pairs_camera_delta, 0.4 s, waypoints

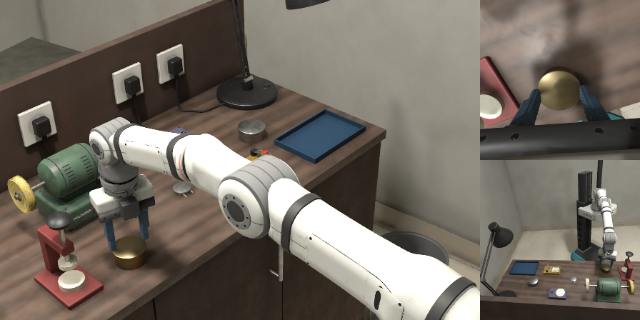R -218 152 1417, 3 83 55, 87 -29 39, 56. Camera 1763, -3 -83 -56

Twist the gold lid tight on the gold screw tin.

position x=+0 y=+19 z=+9
